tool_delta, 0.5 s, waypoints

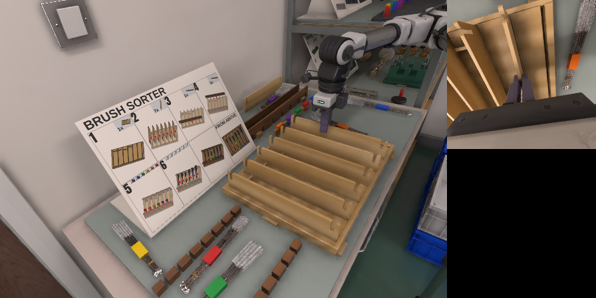R 262 424 666, 0 100 0, 65 0 76, 5. Base. Camera 1308, -6 58 81, 99 10 0

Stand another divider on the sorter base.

R500500508500500500495
